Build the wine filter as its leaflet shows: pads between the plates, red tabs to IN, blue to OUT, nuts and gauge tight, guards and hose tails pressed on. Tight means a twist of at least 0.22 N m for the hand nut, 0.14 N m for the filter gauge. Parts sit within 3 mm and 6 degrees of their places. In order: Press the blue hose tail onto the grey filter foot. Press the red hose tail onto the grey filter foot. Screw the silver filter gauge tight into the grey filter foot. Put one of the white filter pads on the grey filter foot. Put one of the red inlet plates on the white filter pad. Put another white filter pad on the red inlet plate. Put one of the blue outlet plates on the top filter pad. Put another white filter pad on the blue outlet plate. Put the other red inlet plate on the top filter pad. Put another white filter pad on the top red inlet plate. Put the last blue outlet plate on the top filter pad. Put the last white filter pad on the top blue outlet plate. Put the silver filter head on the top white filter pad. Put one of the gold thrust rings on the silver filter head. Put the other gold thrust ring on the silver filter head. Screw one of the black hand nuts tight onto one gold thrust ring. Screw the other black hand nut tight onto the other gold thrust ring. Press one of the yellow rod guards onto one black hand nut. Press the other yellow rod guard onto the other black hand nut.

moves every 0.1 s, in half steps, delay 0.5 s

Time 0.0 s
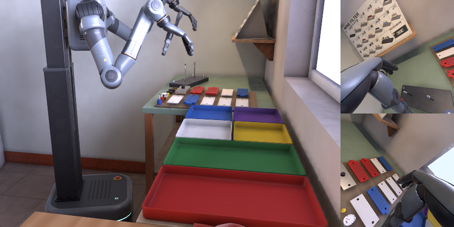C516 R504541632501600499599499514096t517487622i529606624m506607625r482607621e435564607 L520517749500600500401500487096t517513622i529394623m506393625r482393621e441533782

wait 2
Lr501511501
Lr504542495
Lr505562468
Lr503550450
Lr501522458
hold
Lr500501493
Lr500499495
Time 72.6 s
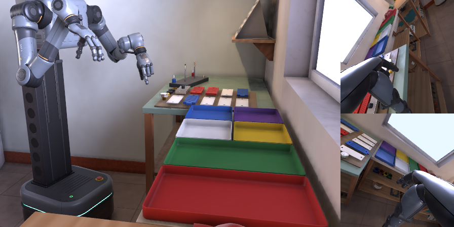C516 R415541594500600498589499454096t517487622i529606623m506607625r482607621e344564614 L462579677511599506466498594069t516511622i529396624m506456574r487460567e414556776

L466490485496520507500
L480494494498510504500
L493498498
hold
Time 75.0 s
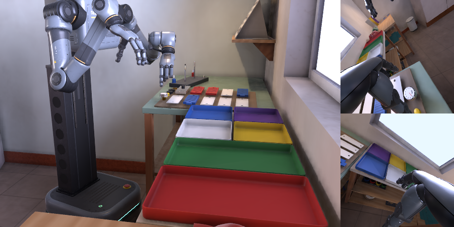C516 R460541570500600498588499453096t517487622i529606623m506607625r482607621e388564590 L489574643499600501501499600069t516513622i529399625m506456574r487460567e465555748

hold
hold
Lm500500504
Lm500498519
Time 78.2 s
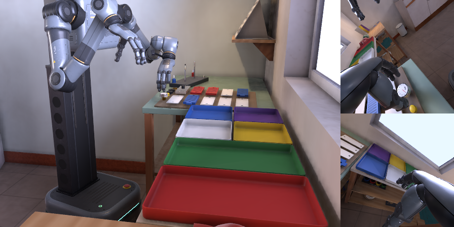C516 R459541570500600498588499453096t517487622i529606623m506607625r482607621e388564591 L488581645500600501517499598050t517488624i526422625m506422624r487460566e466553750

L501524499
L500524500500502500500
L500522500
L499520501t500498500i500503500m500502500
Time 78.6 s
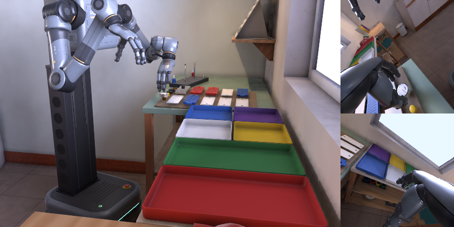C516 R459541570500600498588499453096t517487622i529606623m506607625r482607621e388564591 L488582645500600501517499599050t517487624i526421625m506421624r487460567e466553750

L499514501t500492500i499508500m500508500
Lt500488500i499513500m500512500
Lt500488500i499508500m500512500
L500500500t500496500i499506500m500502500
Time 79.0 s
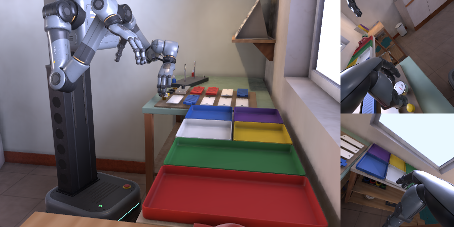C516 R459541570500600498588499453096t517487622i529606623m506607625r482607621e388564591 L489587645500600501518499598050t517487624i526421625m506420624r487460567e465554750

Lt500493498i500505498m500503498r500500499
Lt501483495i499509497m500507497r500500497
L501490501t502473492i499513496m500512496
L500476500t502481495i499510498m500509497r500500497
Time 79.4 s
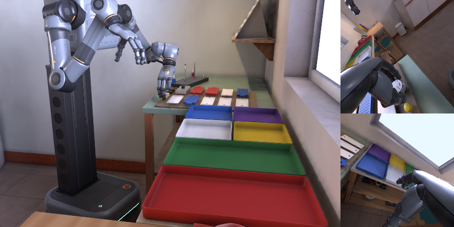C516 R459541570500600498588499453096t517487622i529606623m506607625r482607621e388564591 L488589645500600501518499598032t517478624i526431625m506430625r487460567e464554750

L500466500t502483496i499509498m500508497r500500497
L500466500r500500497
L499478499r500500497
hold
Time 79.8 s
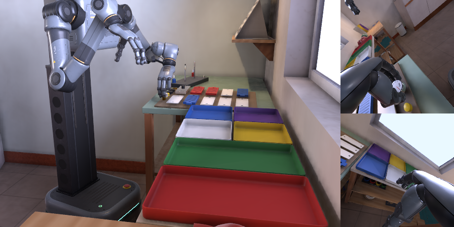C516 R459541570500600498588499453096t517487622i529606623m506607625r482607621e388564591 L488589645500600501518499598029t516477623i525432625m506430624r487460565e464554750

L500498500r500500497
hold
L500498503
L510488513500496500500r500499499
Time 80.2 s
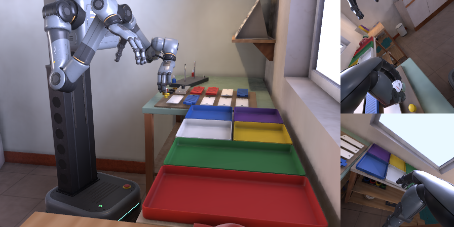C516 R459541570500600498588499453096t517487622i529606623m506607625r482607621e388564591 L488582645500600501518499598030t516477623i525432625m506430624r487460561e466553750

L523478530500490500500e491494517
L543478548501480501500
L559484562500470503500t503483496r500499499
L565492568500464500500
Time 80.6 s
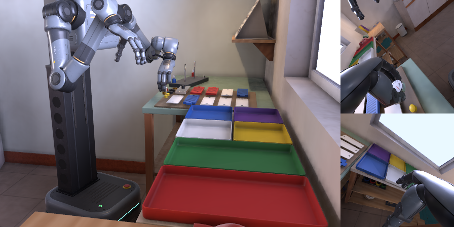C516 R459541570500600498588499453096t517487622i529606623m506607625r482607621e388564591 L488582645500600501518499598030t516477623i525432625m506430624r487460558e466553750

L563498569500462500500t503481495i499510497m500509497r500499499
L563502569501462501500t502478494i499512497m500510497
L562504568503462500500t502477493m500511496
L559504568503462500500e470498520
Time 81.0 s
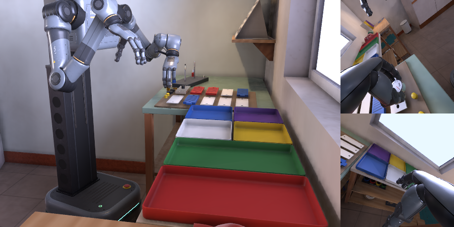C516 R459541570500600498588499453096t517487622i529606623m506607625r482607621e388564591 L497578654499600501504499600030t517477623i525432625m506430624r487458557e463551756

L556504571501462499500t503476493i499513496e468500516
L555502572501462499500m500512496e470500515
L552500569501462499500
L548500570501462499500
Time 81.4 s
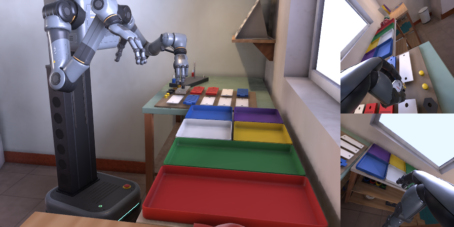C516 R459541570500600498589499453096t517487622i529606623m506607625r482607621e388564591 L513578671498600501472499596029t517477623i525432625m506430624r486457556e457548764

L546500575501464499500
L542498576501464499500
L538496577500462500500
L532494577501462501500
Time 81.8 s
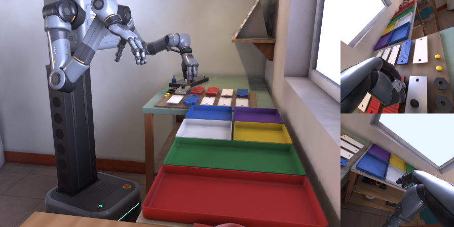C516 R459541571500600498589499453096t517487622i529606623m506607625r482607621e388564591 L523579684498600501449499586029t517477623i525432625m506430624r486457556e451548767

L531492579503462500500
L528490578501462499500
L525490578501462499500
L524490580501462499500
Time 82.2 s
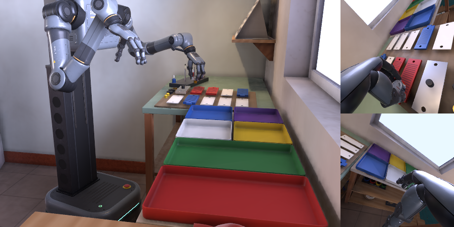C516 R459541570500600498589499453096t517487622i529606623m506607625r482607621e388564591 L533578700498600500427498569029t517477623i525432625m506430624r486457556e445548769

L522486581501462499500
L519484581501462499500
L518484580501464499500
L518484580501464499500
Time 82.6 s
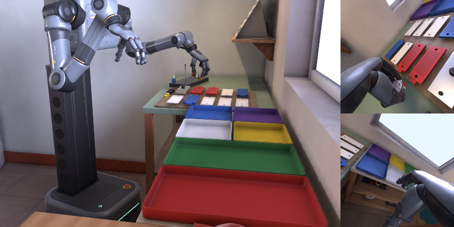C516 R459541570500600498589499453096t517487622i529606623m506607625r482607621e388564591 L540577717498600500411498545029t517477623i525432625m506430624r486457556e441548770

L516486578500462500500
L515486580500462500500
L514488578501462499500
L514490578501462499500
